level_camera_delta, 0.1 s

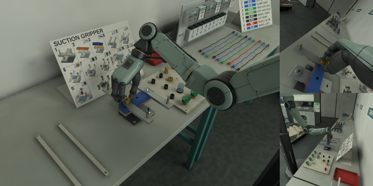R -19 563 669, -2 100 -5, -72 -5 -69, 23, tips 20 34 149, 31 77 150, 8 76 150, -13 48 80. Base. Camera 669, 4 62 78, 100 -6 0

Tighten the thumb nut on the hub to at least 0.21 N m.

R501501499500531500483t500511498i500494499m500498498r500501496 B500500500
